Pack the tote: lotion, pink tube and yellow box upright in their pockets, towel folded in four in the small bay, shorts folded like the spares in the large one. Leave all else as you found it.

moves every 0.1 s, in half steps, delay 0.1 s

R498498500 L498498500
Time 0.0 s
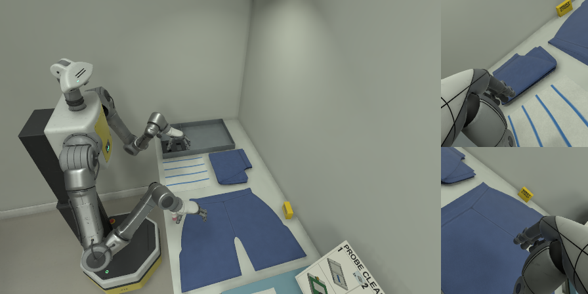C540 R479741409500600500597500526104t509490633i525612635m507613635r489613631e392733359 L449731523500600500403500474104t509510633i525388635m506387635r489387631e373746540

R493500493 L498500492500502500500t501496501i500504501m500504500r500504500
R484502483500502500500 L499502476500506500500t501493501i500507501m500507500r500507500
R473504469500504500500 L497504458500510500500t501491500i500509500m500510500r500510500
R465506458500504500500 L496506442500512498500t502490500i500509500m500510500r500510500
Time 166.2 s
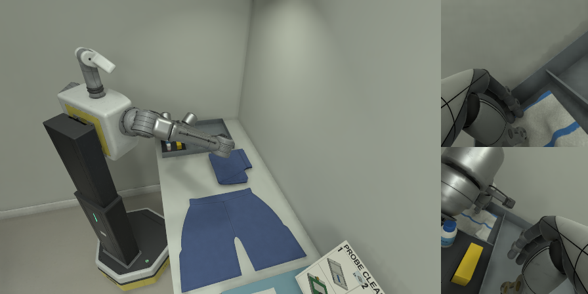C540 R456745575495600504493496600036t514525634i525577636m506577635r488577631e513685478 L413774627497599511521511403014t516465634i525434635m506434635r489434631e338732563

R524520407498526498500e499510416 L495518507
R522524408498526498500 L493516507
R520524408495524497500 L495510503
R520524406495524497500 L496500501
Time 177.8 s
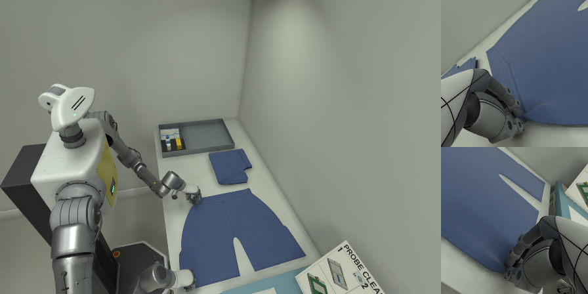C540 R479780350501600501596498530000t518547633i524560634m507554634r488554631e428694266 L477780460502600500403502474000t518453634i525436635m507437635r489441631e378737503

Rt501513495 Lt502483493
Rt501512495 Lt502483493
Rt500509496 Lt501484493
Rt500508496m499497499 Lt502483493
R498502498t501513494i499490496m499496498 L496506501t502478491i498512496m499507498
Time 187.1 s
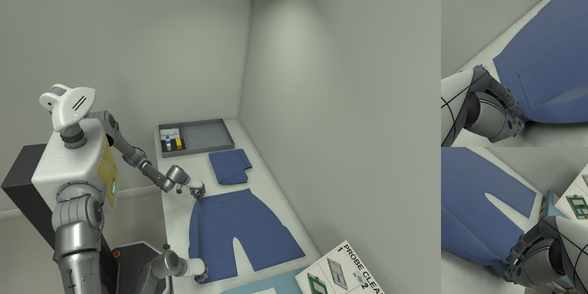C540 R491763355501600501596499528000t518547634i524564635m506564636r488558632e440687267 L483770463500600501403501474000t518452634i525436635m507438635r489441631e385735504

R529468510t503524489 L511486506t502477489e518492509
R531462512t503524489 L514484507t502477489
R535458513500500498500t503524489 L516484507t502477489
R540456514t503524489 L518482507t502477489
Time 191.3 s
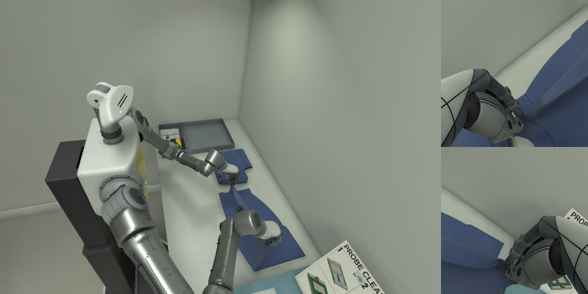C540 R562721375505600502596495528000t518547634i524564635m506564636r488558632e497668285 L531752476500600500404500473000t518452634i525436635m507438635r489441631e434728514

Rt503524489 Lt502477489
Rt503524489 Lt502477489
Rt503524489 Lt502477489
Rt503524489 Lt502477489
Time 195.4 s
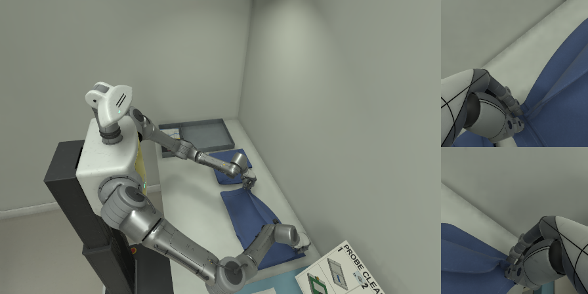C540 R608764389501600501596499529000t518547634i524564635m506564636r488558632e515691325 L555771484480598494406479473000t518452634i525436635m507438635r489441631e456720508

R528528508499500496500t503524489 L513512505499500504500t502477489
R524522507t503524489 L511510506t502477489
R517518505t503524489 L509508506498500500500t502477489
R513514503t503524489 L507504505498500500500t502477489
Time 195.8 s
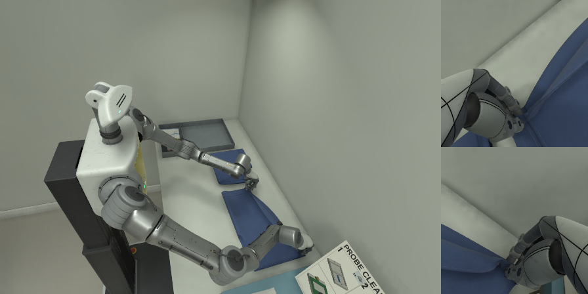C540 R614771391502600501595498530000t518547634i524564635m506564636r488558632e517694335 L559774485477597493407476473000t518452634i525436635m507438635r489441631e460718505

R509510502t503524489 L503502504500500502500t502477489
R506504501t503524489 L500500502t502477489
R500500500500500498500t503524489 Lt502477489
Rt503524489 Lt502477489
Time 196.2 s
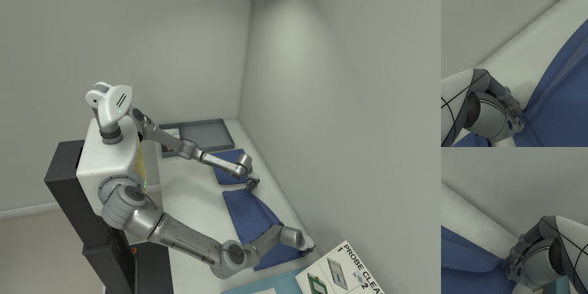C540 R616773391502600501596498530000t518547634i524564635m506564636r488558632e517694341 L560774486476597493407475473000t518452634i525436635m507438635r489441631e462717504

Rt503524489 Lt502477489
R496494499t503524489 L496498501t502477489
R478480494500500500500t503524489e501490473 L483490497500500498500t502477489
R454460487498500502500t503524489 L466480495501500496500t502477489
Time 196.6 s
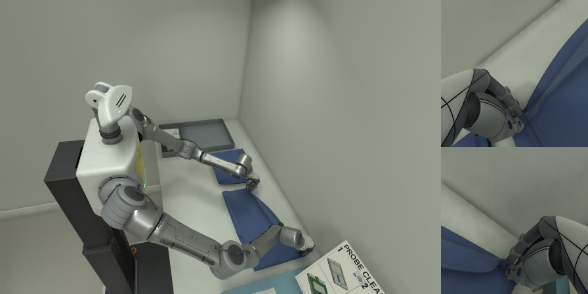C540 R616773391503600501595497530000t518547634i524564635m506564636r488558632e517695340 L560774485476597493407475473000t518452634i525436635m507438635r489441631e462717504

R437446480499502504500t503524489 L455472491501500496500t502477489e468512523
R432442479t503524489 L454470487501500496500t502477489
R435444481499500506500t503524489 L458472486501500496500t502477489
R437446482t503524489 L459474488501500496500t502477489
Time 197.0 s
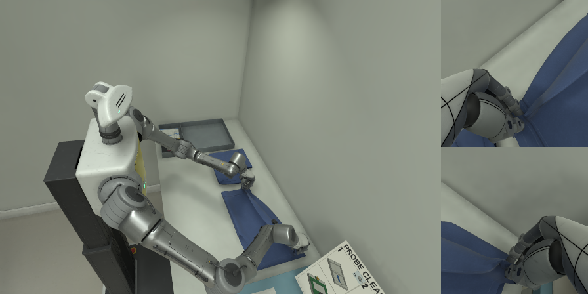C540 R604762387501600500596499529000t518547634i524564635m506564636r488558632e514691324 L551769483480598494406479473000t518452634i525436635m507438635r489441631e454720509

R435444483499500506500t503524489 L459472490501500496500t502477489
R433444481499500506500t503524489 L457472488501500496500t502477489
R433442481497500507500t503524489 L455472489501500496500t502477489
R433446481498500509500t503524489e491460455 L457472488501500496500t502477489
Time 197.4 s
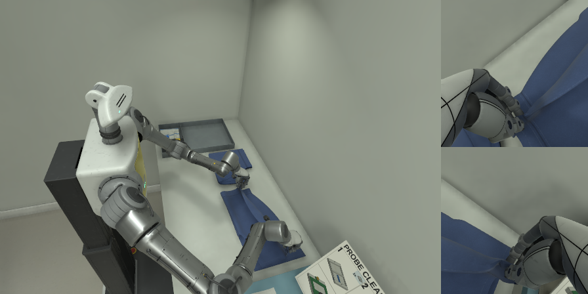C540 R591751383498600499596502529000t518547634i524564635m506563636r488558632e510686310 L543763480484599495405483472000t518452634i525436635m507438635r489441631e447724511

R434446485t503524489e489460457 L461474490t502477489
R434448485499500504500t503524489 L461476490500502500500t502477489
R431450483499500504500t503524489 L461474488500502498500t502477489
R429450482499500506500t503524489 L461472488502500498500t502477489
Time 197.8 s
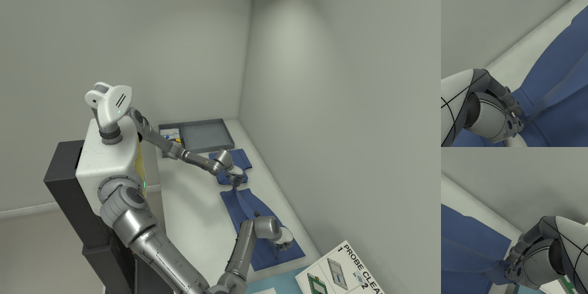C540 R575739379496600499596505528000t518547634i524564635m506563636r488558632e505677297 L534757478487599496405486473000t518452634i525436635m507438635r489441631e440727513

R427450482t503524489 L459474490t502477489
R429450482499500504500t503524489 L462474492500500498500t502477489e486500509
R431452483497500505500t503524489 L459474490500502498500t502477489
R431454483497502507500t503524489 L457474490t502477489
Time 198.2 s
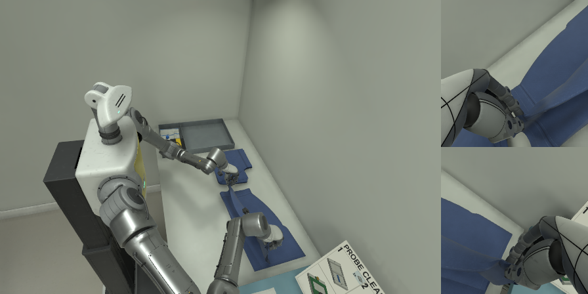C540 R563730376494600498596507528000t518547634i524564635m506563636r488558632e501671290 L526752476489599496405488472000t518452634i525436635m507438635r489441631e436728514

R429452484t503524489 L459476490502500498500t502477489
R431452482499500504500t503524489e480452471 L461476490t502477489
R444468485t503524489 L465482491t502477489
R459490490t503524489 L472492493t502477489
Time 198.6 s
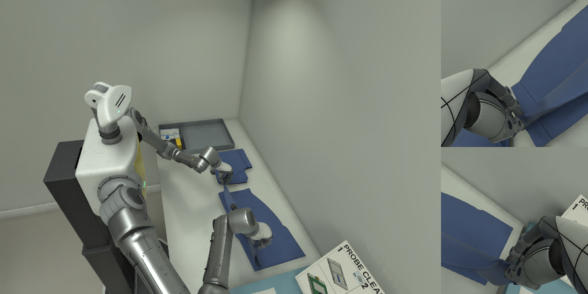C540 R549721372492600497596509527000t518547634i524564635m506563636r488558632e496663283 L518747473491600497404490473000t518452634i525436635m507438635r489441631e432729515

R470506494t503524489 L474500495t502477489
R476508495t503524489 L477502497t502477489
R505510503499500504500t503524489 L501502504498500502500t502477489
R542512514499500506500t503524489 L531500512499500504500t502477489
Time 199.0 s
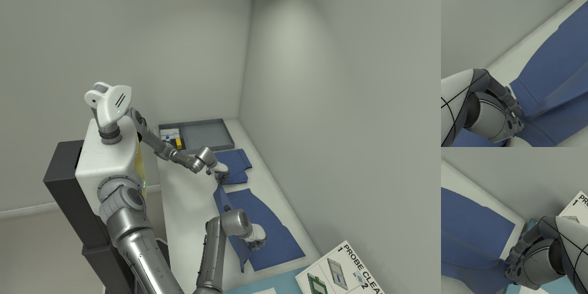C540 R544722370490600497596510527000t518547634i524564635m506563636r488558632e493661280 L514747472490599497404490473000t518452634i525436635m507438635r489441631e429730514

R568516521497500507500t503524489 L550502516497500507500t502477489
R574518522497500507500t503524489 L553508518497500507500t502477489
R563522520t503524489 L544512515497500507500t502477489
R550530516t503524489 L533514512499500504500t502477489
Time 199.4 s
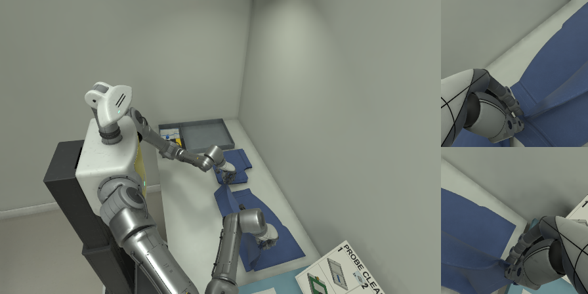C540 R558726374485599496595516527000t518547634i524564635m506563636r488558632e500665288 L524749475485599495405484473000t518452634i525436635m507438635r489441631e436728514

R542538514t503524489 L526518509498500502500t502477489
R542540514t503525489 L527520511498500502500t502477489
R546542517t503524489 L529522512499500504500t502477489e525488501
R547544519t503525489 L531522512499500504500t502477489
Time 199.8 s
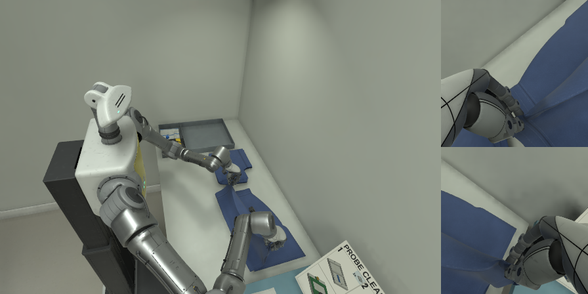C540 R568735377485599496595516527000t518547634i524564635m506563636r488558632e505671294 L531753477481598494406480473000t518452634i525436635m507438635r489441631e441726513

R546542517500498498500t503524489 L531520512499498504500t502477489
R544540515t503524489e520522539 L529520510498498502500t502477489
R544538514t503524489e520520539 L527520511498500502500t502477489
R546538513t503524489 L527522511499500504500t502477489
